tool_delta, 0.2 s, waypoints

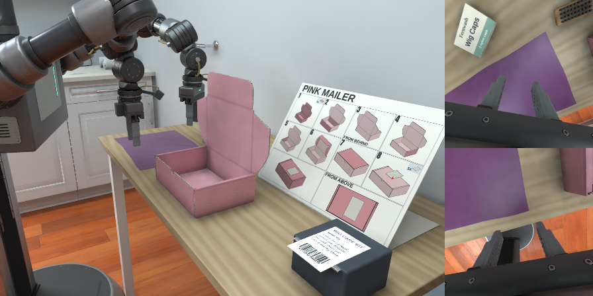R -268 330 1005, 0 100 -1, 44 -1 -90, 57. L -102 314 1164, -4 100 -1, -28 -2 -96, 44. Base. Camera 425, 0 34 94, 100 0 0

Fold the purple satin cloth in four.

R503500509501500500507 L505503511499498483500 B500500500
